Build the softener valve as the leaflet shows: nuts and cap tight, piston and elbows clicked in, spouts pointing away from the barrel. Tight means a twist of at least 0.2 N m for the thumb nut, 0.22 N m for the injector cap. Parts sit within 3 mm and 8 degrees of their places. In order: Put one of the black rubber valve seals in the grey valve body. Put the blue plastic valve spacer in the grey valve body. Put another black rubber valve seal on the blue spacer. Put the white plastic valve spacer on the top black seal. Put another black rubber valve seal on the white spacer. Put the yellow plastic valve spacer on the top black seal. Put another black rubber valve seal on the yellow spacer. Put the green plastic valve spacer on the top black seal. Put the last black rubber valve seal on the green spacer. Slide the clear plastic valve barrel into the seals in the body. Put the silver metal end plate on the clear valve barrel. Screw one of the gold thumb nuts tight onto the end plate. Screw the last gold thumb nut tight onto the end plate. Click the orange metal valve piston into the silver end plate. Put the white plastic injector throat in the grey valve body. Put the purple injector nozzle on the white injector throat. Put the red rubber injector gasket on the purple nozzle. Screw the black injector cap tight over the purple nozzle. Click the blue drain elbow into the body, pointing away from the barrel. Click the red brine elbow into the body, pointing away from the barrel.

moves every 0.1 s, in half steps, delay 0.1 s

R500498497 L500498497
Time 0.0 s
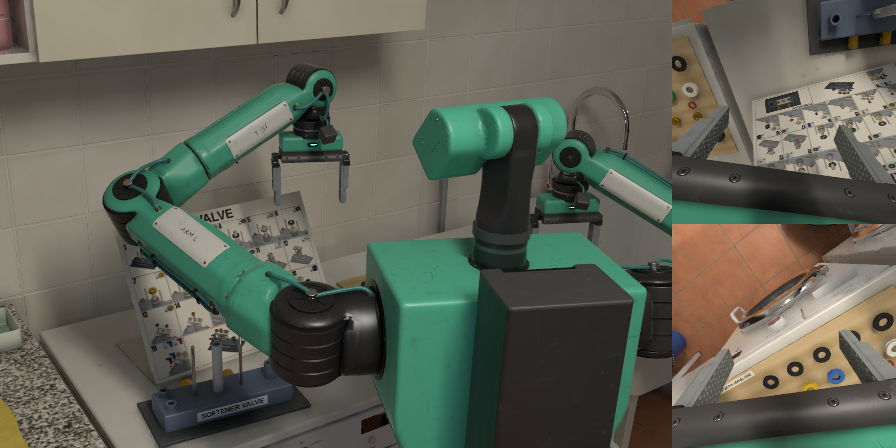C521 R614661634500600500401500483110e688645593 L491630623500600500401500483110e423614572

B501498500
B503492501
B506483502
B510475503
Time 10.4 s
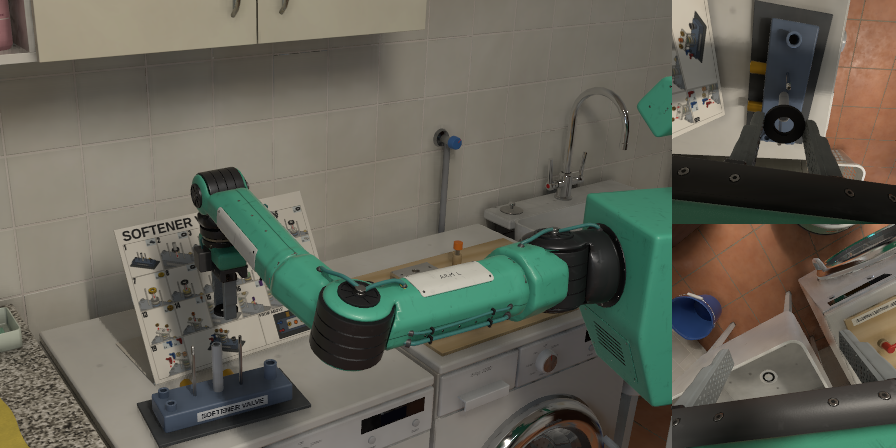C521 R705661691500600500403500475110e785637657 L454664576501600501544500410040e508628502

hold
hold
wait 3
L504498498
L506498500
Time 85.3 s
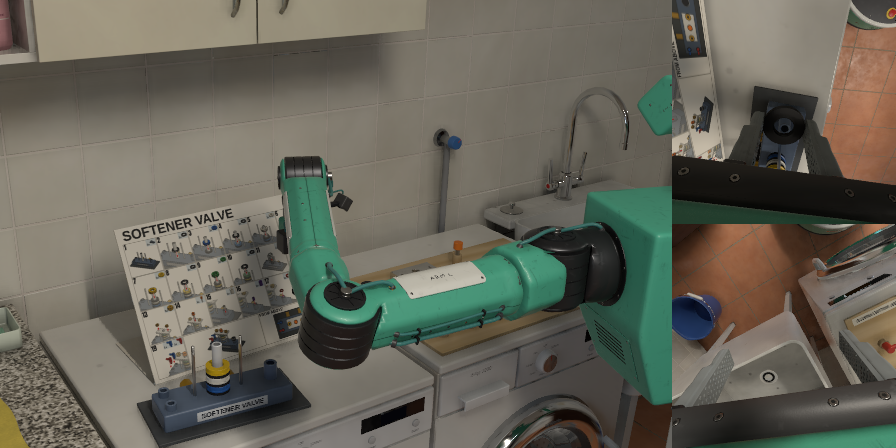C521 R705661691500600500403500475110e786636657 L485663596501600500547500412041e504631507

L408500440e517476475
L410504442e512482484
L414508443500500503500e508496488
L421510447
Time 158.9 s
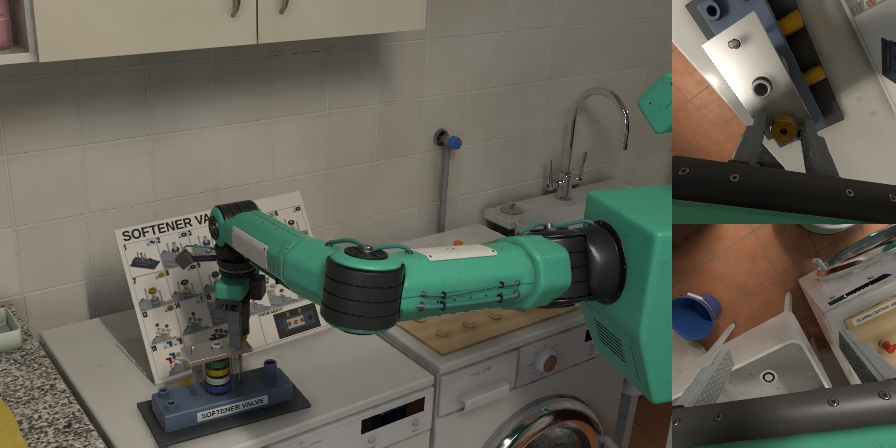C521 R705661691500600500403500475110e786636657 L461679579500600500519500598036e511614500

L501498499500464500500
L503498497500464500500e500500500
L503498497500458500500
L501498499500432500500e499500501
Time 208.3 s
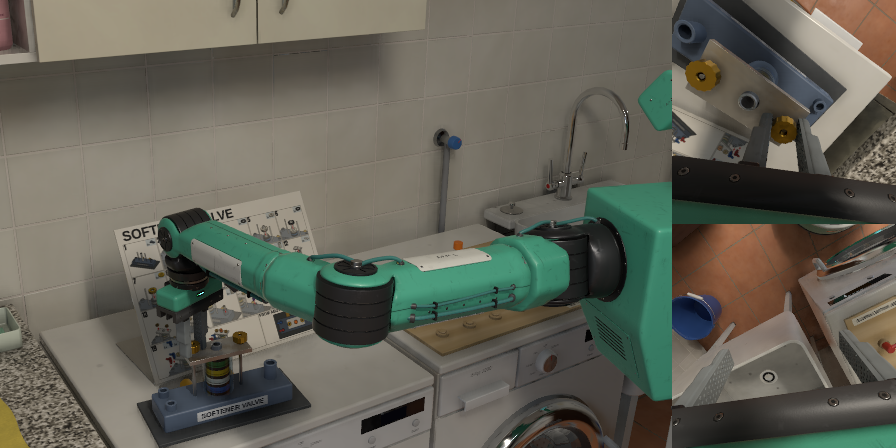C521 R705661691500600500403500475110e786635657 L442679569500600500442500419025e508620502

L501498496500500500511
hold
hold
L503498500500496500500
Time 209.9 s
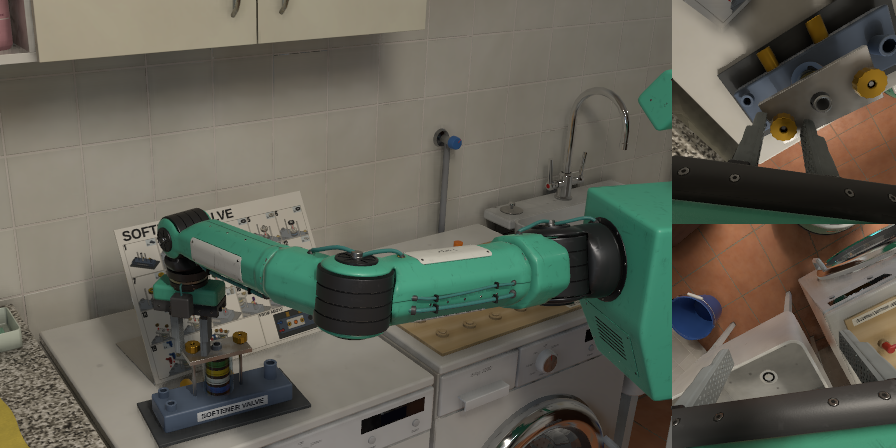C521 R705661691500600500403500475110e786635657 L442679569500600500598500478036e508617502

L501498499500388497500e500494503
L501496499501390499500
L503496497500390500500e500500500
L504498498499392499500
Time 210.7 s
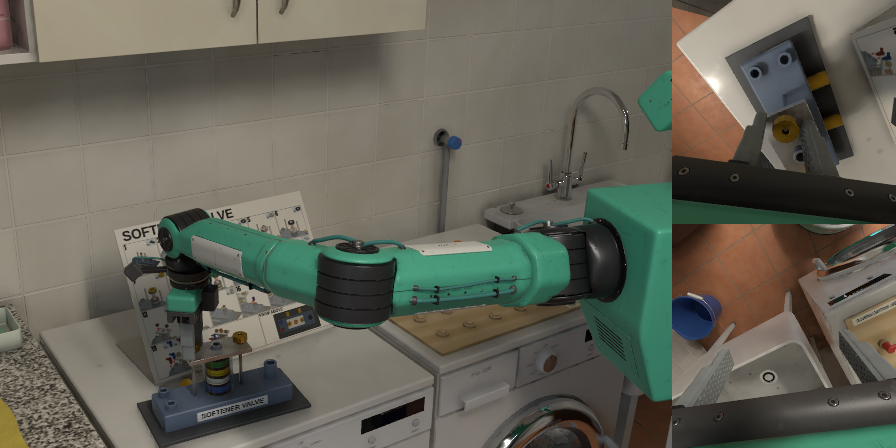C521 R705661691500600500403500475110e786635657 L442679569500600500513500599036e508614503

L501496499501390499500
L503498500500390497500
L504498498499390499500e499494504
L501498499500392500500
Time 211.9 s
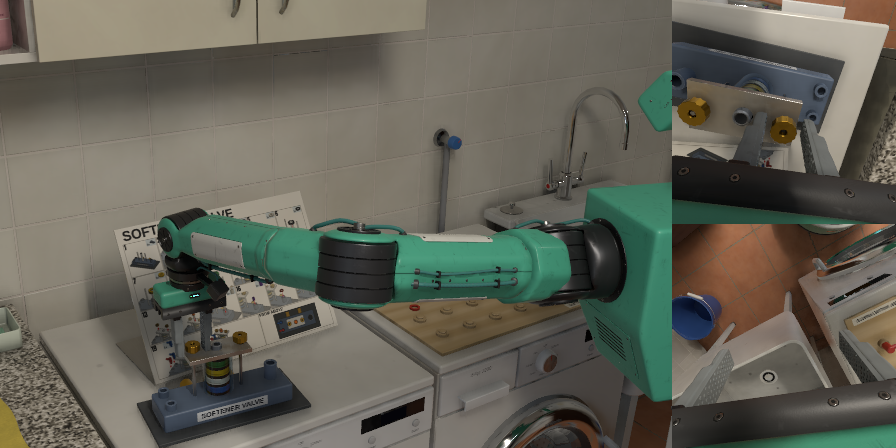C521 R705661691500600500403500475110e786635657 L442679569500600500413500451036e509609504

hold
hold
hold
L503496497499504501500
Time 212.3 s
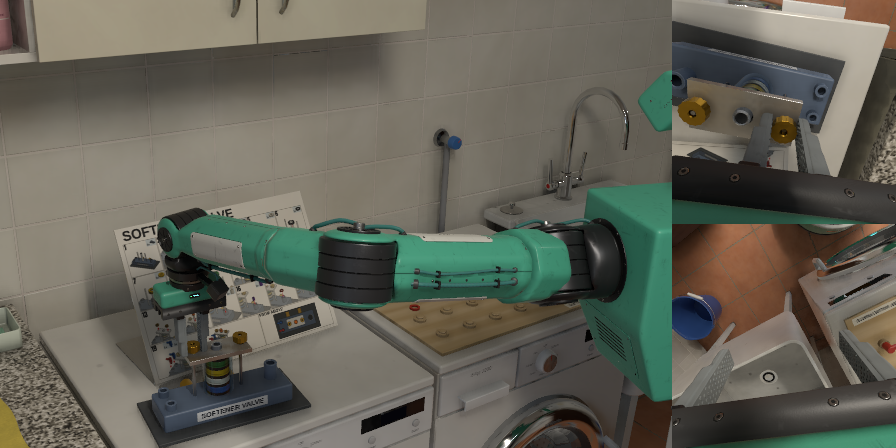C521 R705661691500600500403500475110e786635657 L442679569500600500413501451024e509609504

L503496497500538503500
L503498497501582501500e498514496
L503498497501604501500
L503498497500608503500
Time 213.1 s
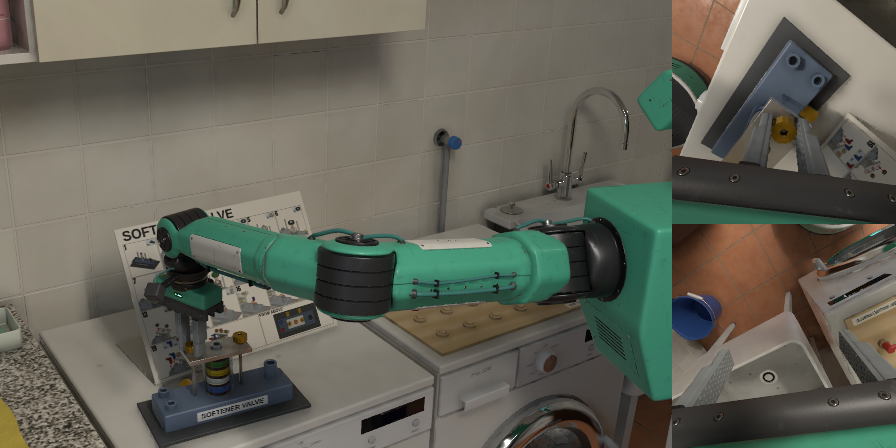C521 R705661691500600500403500475110e786635657 L442679569500600500425500567024e508612504

L504498498500610503500
L506498497501612501500
L504498496500610500500e499512499
L504498496499610501500
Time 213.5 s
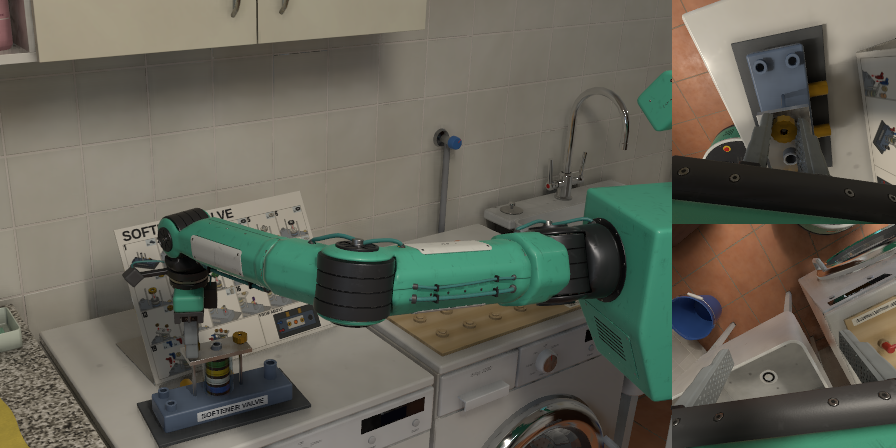C521 R705661691500600500403500475110e786635657 L442679569500600500500500600024e508614503

L504498496500610503500
L504498496500610503500
L504498496499610501500e497512500
L504498496499610501500
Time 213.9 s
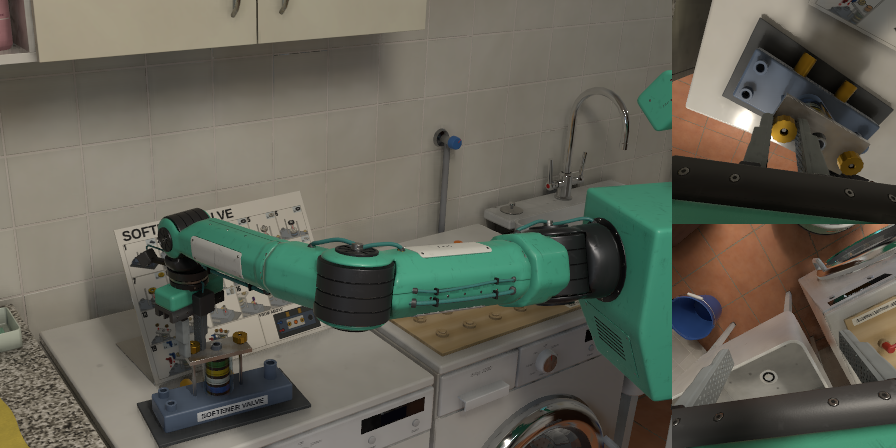C521 R705661691500600500403500475110e786635657 L442679569500600500574500568023e508615503

L504498496500610503500
L504498496500610503500e500506500
L503500494500610503500
L503500494500610503500
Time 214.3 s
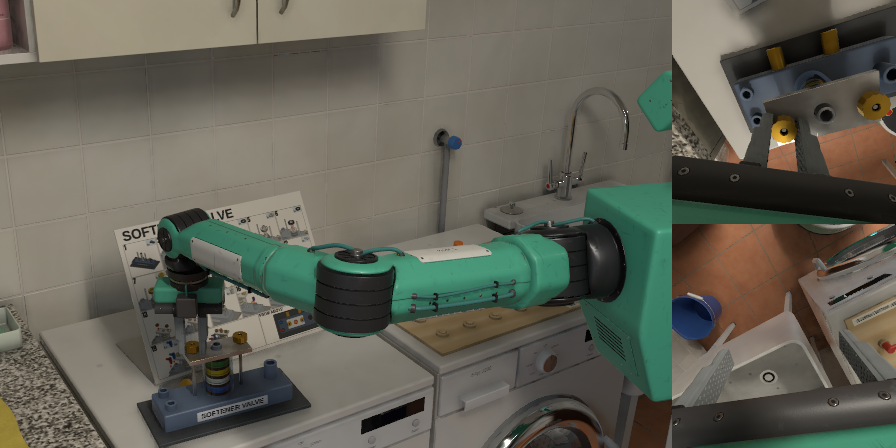C521 R705661691500600500403500475110e786635657 L442679569500600500600500491023e508617502

L503500494500610503500e499508499
L503500494500610503500
L504500496500610503500
L503500494500608503500e500506500
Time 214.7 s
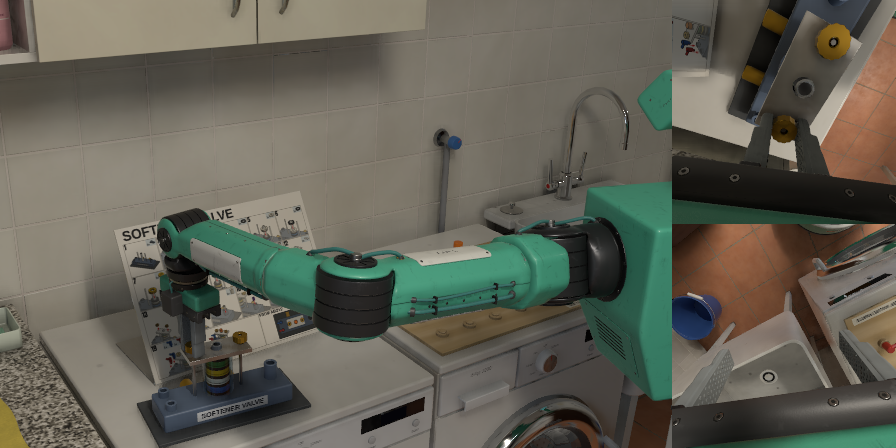C521 R705661691500600500403500475110e786635657 L442679569500600500560500420023e508618502

L503500494500610503500
L503500494500610503500e499512499
L503500494500610503500
L503500494500608503500
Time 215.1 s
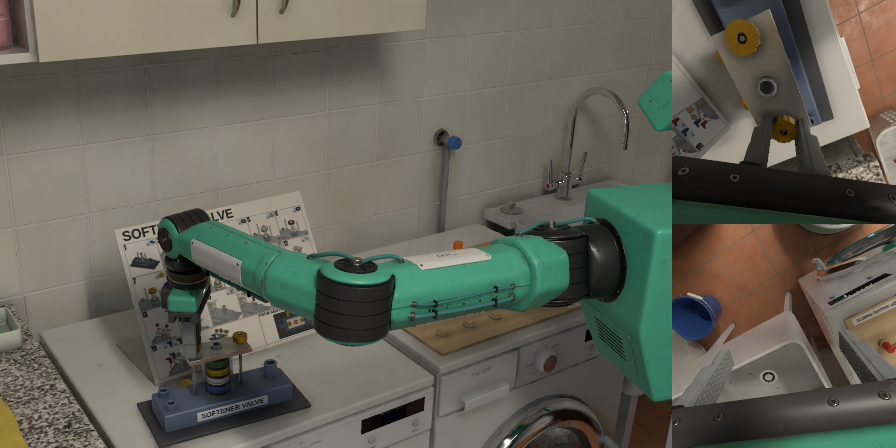C521 R705661691500600500403500475110e786635657 L442679569500600500482500402023e508620502

L503500494499572501500
L504500496499528501500
hold
hold
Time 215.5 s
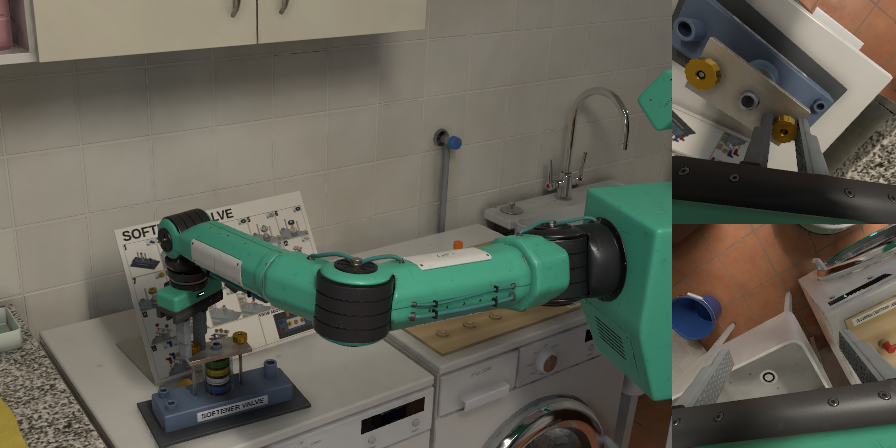C521 R705661691500600500403500475110e786635657 L442679569500600501442500418023e508620502

L501498499500500500500
hold
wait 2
L503498497500500500514
L503498497500500500513
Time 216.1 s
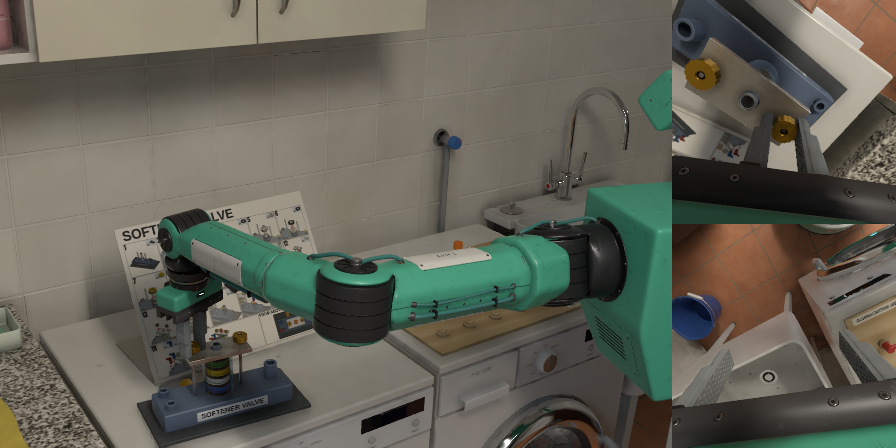C521 R705661691500600500403500475110e786635657 L442679569500600501442500418023e508620502

hold
hold
hold
L501498499500470500500
L503498497499426499500
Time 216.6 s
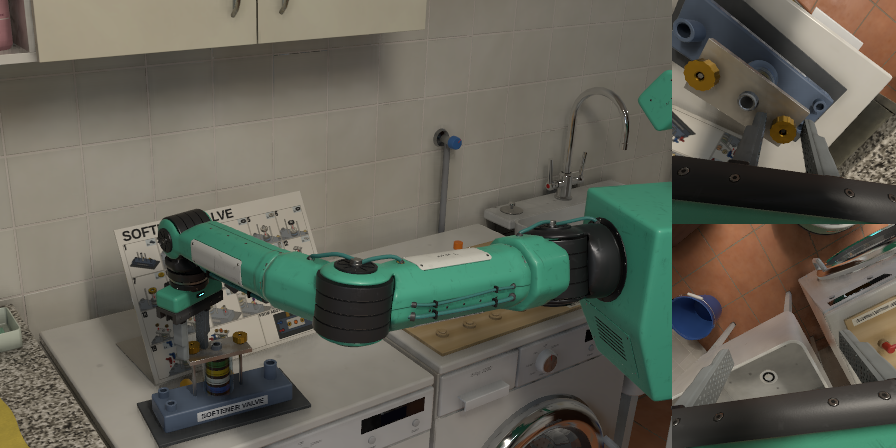C521 R705661691500600500403500475110e786635657 L442679569500600500442500418036e508620502

L503498497499398499500e499500501
L503498497501392499500
L503498500501390499500
L503498497499390499500
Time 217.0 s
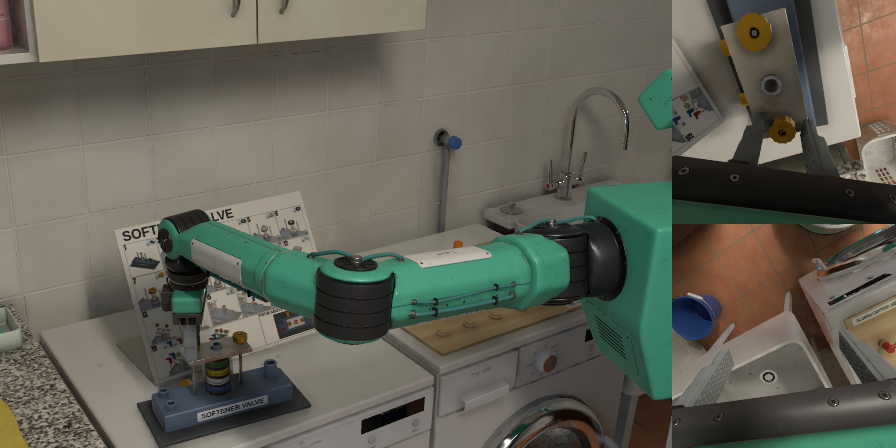C521 R705661691500600500403500475110e786635657 L442679569500600500516500401036e508619502

L501496499500390500500e499500501
L501496499501390499500
L503498500501390499500
L501498499499390499500e500494503
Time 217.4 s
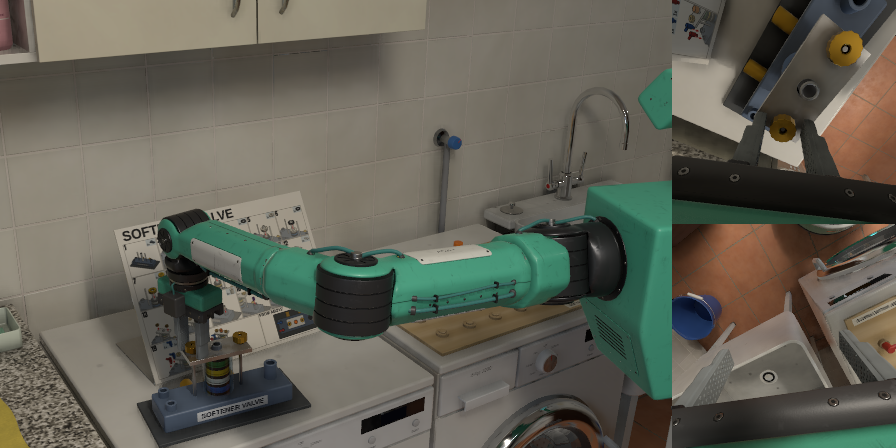C521 R705661691500600500403500475110e786635656 L442679569500600500578500437036e508618502

L503498500500390500500
L503496500501390499500
L503496497501390499500e499496501
L503498497499390499500
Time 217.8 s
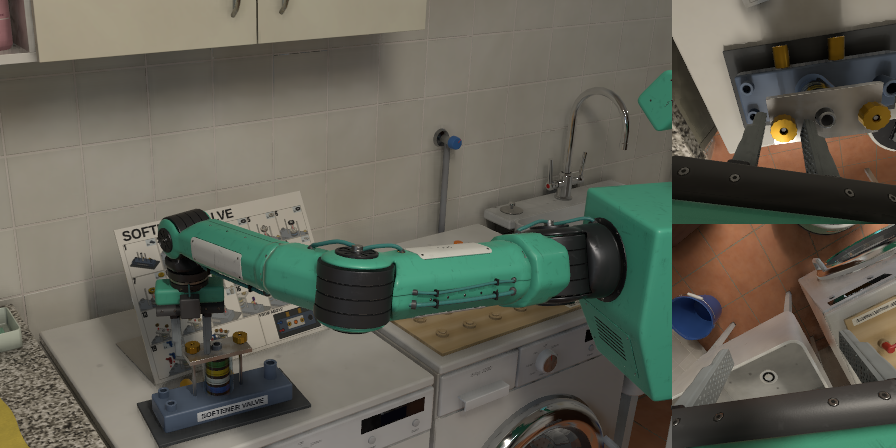C521 R705661691500600500403500475110e786635657 L442679569500600500597500525036e508616503

L503498500499390499500
L503498500500390500500e500492503
L501498499500390500500
L501496499501392499500e500494503
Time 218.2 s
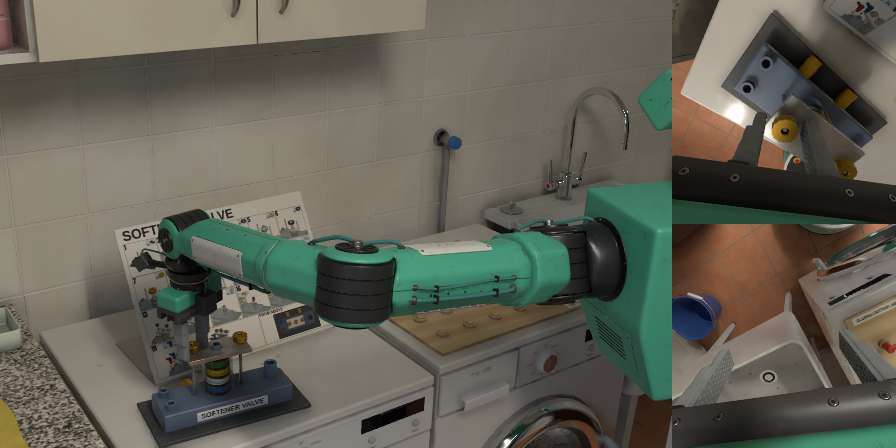C521 R705661691500600500403500475110e786635657 L442679569500600500555500583036e508614503

L501496499501390499500
L501498499500390500500e499498501
L504498498499390499500
L503498500500392497500
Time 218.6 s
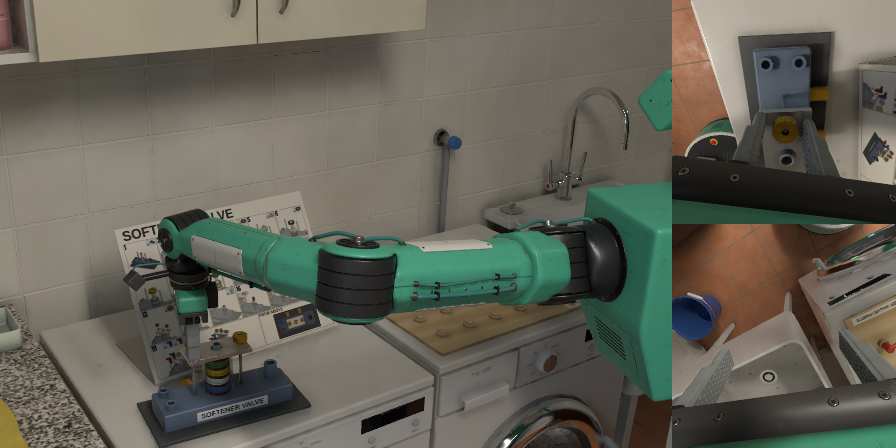C521 R705661691500600500403500475110e786635657 L442679569500600500475500597036e508613503

L501496499501390499500e499492504
L501496499500390500500
L503498497499390499500
L503498497500390497500e499492504
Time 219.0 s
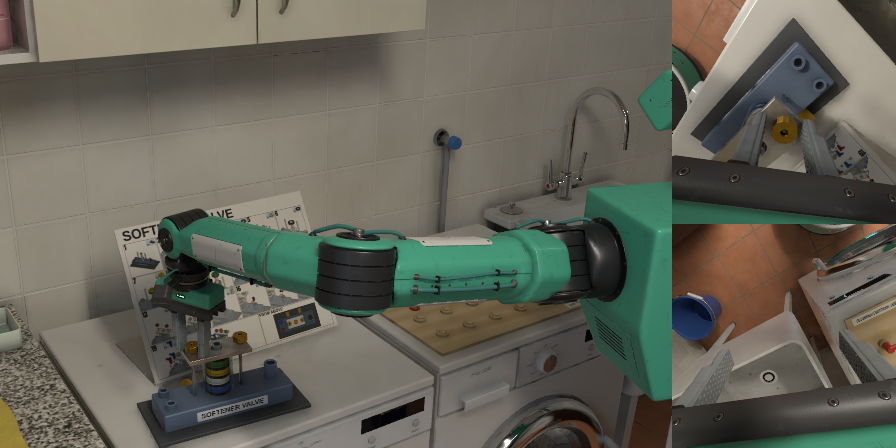C521 R705661691500600500403500475110e786635657 L442679569500600500412500547036e508610504

L501496499501390499500
L503496500500392500500e500492503
L504498498500420500500
L503498497500464500500
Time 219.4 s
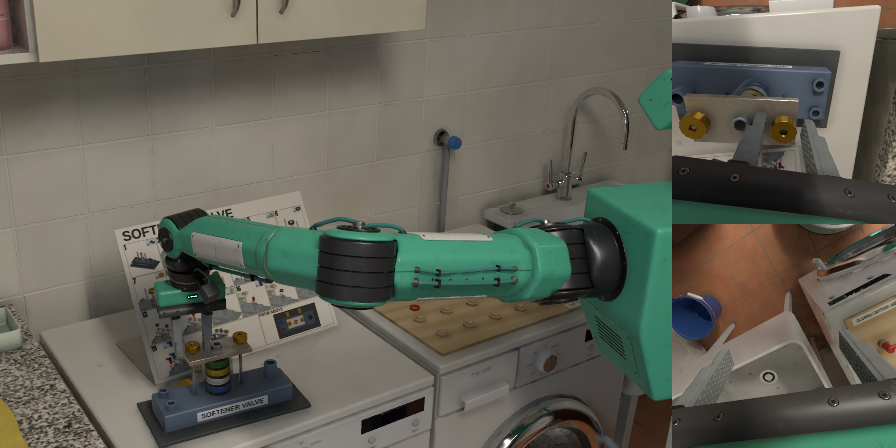C521 R705661691500600500403500475110e786635657 L442679569500600500408500460036e509608504

hold
L501498499500500500476
hold
hold
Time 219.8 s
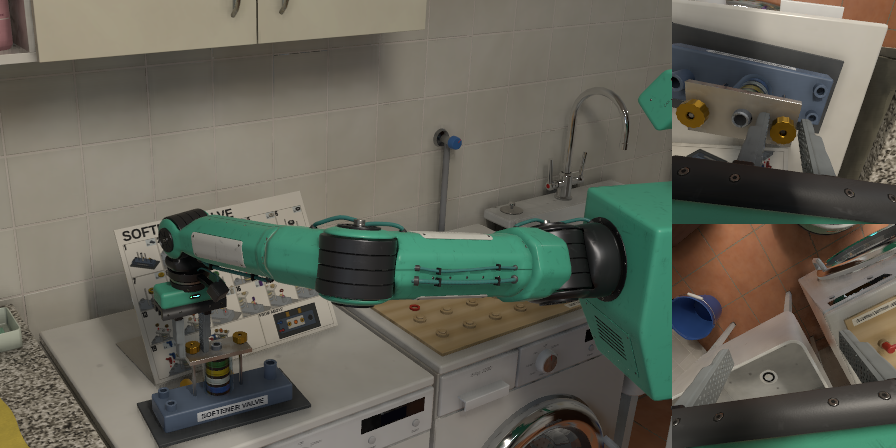C521 R705661691500600500403500475110e786635657 L442679569500600500412500452031e509608504

hold
hold
L501498499500528500500
L501498499500574500500
L501498499501602501500e497516497
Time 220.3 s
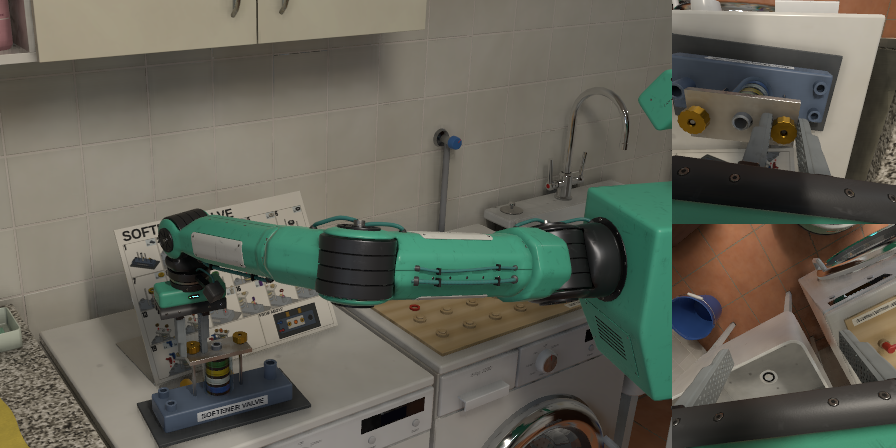C521 R705661691500600500403500475110e786635657 L442679569500600500406500467025e509608505

L501498499501610501500
L503498500500610503500
L504498498500610503500e499512499
L504498498500610503500
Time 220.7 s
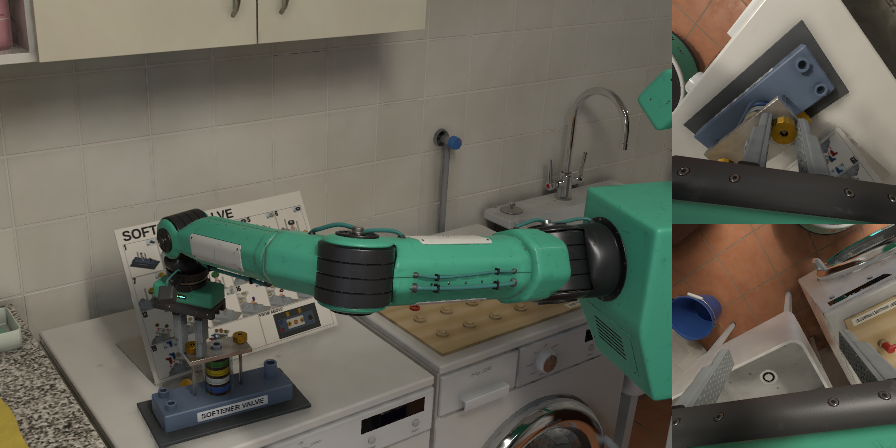C521 R705661691500600500403500475110e786635657 L442679569500600500411500547025e508610504

L504498498500610503500
L504498498501610501500e500510497
L506498497501610501500
L506498497501612501500
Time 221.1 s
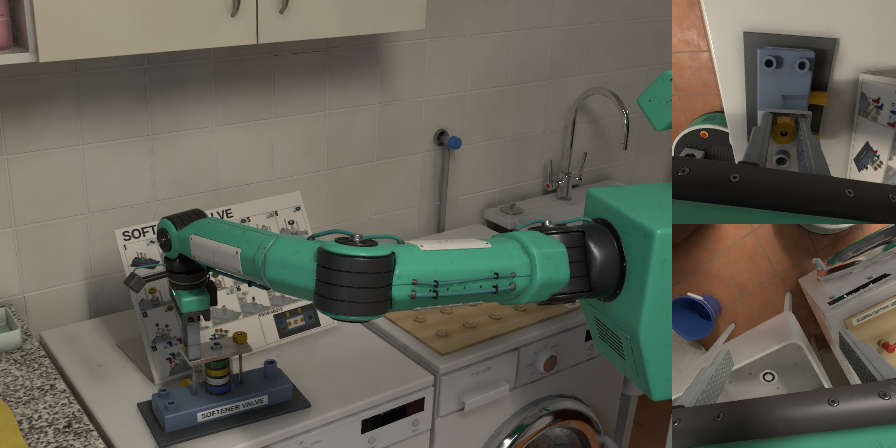C521 R705661691500600500403500475110e786635657 L441679569500600500475500597025e508612504

L506498497501612501500e500510497
L506498497501610501500
L507498495501608501500e500510497
L505498494501610501500e500510497
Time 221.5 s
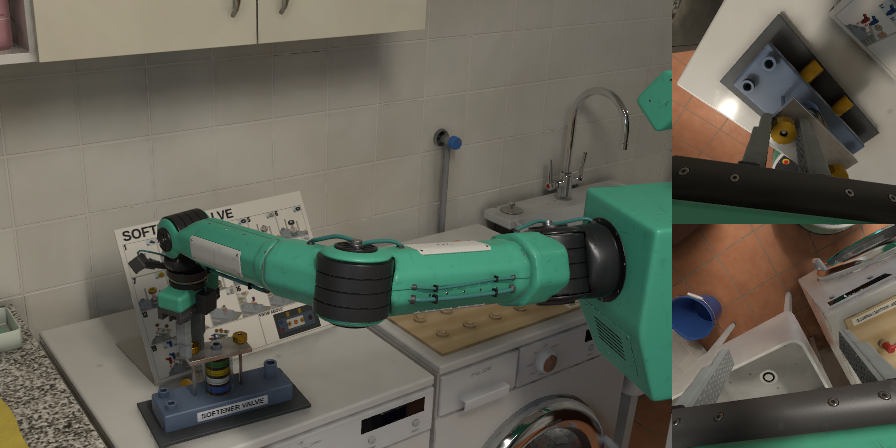C521 R705661691500600500403500475110e786635656 L441679569500600500546500589025e508614503

L505498494499610501500e499510499
L505498494499610501500e499512499
L505498494499610501500
L504498493499612501500
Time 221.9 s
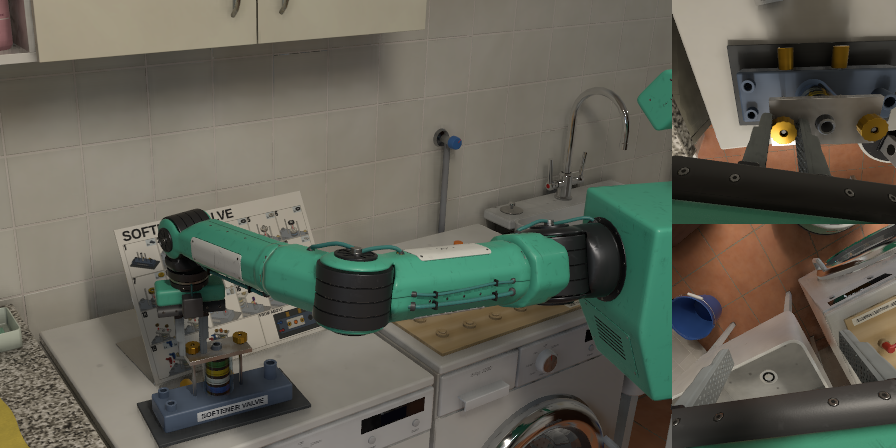C521 R705661691500600500403500475110e786635656 L442679570500600500596500526025e508616503

L504498493499610501500
L503498494499610501500e500506500
L503498494499610501500
L503498494500590503500
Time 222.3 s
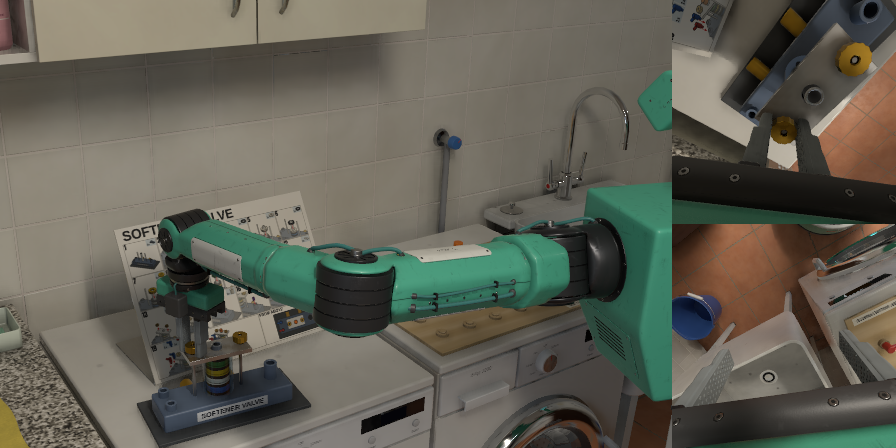C521 R705661691500600500403500475110e786635657 L442679570500600500578500437025e508617503

L503498494501560501500e500508497
L503498494500542500500
L503498494499538501500
L503498494499536501500
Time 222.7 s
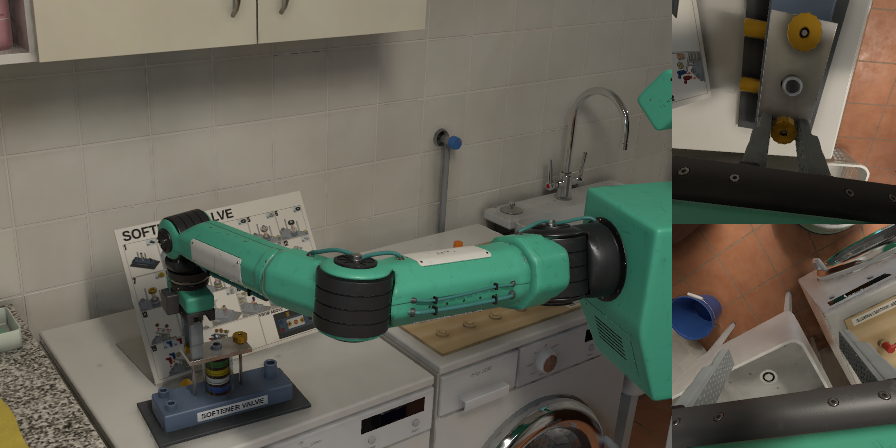C521 R705661691500600500403500475110e786635657 L442679569500600500542500409025e508618502

L501498496499536501500
L501498496501554501500
L501500496501584501500e500506500
L501500496500604503500
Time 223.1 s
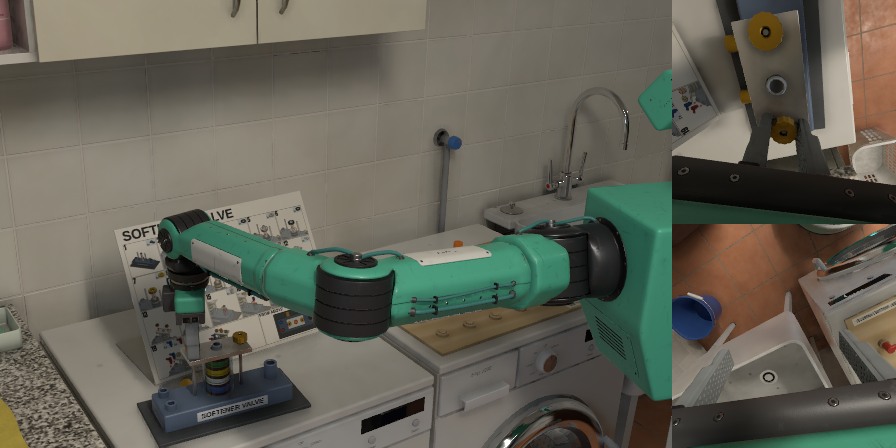C521 R705661691500600500403500475110e786635657 L442679569500600500506500400025e508618502

L501500496500610503500e499510499
L501500496500582503500
L501500496500536500500
hold
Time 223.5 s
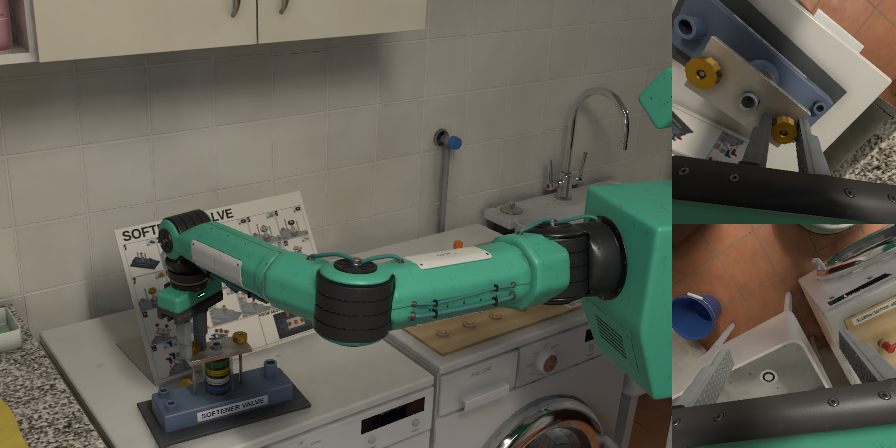C521 R705661691500600500403500475110e786635656 L442679569500600500443500418025e508620502

L501498496500500500500
L501498496500500500514
L501498496500498500511
hold
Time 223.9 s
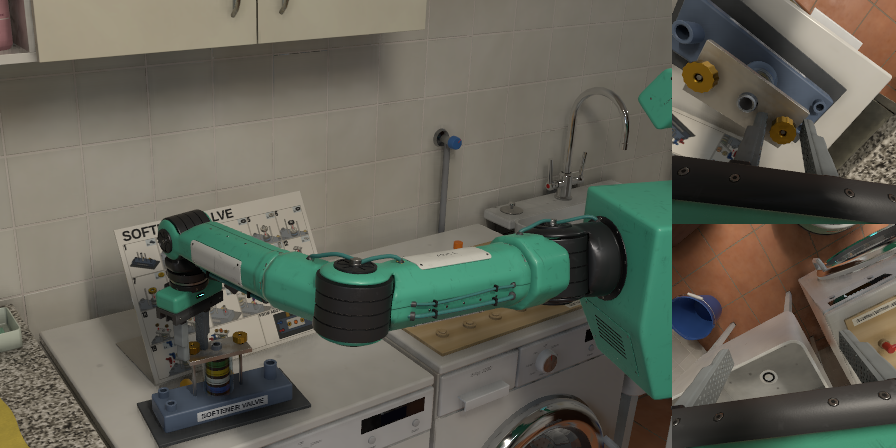C521 R705661691500600500403500475110e786635656 L442680569500600500441500419039e508620502

L503498500500470500500
L503498500500426500500
L503498500500400500500e499500501
L503498500501390499500
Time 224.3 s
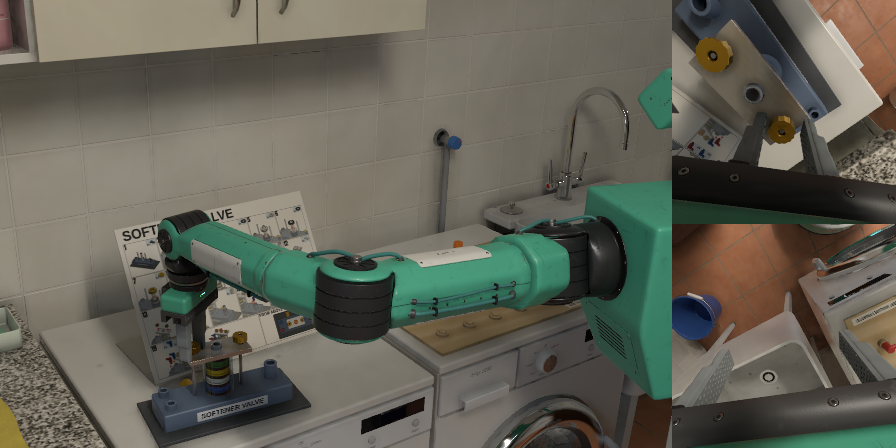C521 R705661691500600500403500475110e786635656 L442680569500600500465500406036e508619502

L503498500501390499500
L503498497500390497500e500492503
L503498500501390499500
L503498500501390499500e500500500
